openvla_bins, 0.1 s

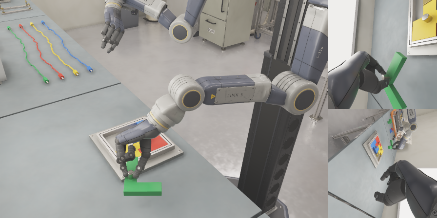R -210 -228 1144, -49 86 17, 54 45 -71, 20, tips 15 23 124, 15 71 126, 6 44 74, -10 40 66, -21 39 59. L -81 152 750, -11 99 8, 98 12 -18, 4, tips 15 -33 124, 16 -58 125, 7 -45 62, -10 -43 56, -22 -42 51. Base. Camera 644, 1 -83 -56

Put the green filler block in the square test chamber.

128 128 128 128 128 128 53 128 128 128 128 128 128 128 128 128 128 128 128 128 128 128 125 120 139 128 140 136 0 128 128 128 128 128 128 128 128 128 128 128 128 128 128 128 128 128 128
